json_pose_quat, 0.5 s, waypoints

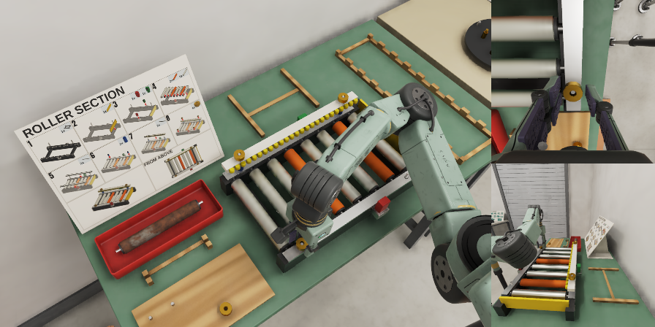R 474 197 945, 0 0 -100, -100 1 0, 36. Base. Camera 236 486 1815, 46 -29 -84, -55 -84 -2
{"arm": {"position": [0.474, 0.197, 0.945], "rotation": [0.002, -0.703, 0.711, 0.000], "gripper": 0.036}, "base": [0.000, 0.000, 0.000]}

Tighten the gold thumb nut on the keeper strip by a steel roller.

{"arm": {"position": [0.475, 0.197, 0.944], "rotation": [-0.003, -0.709, 0.705, -0.001], "gripper": 0.016}}
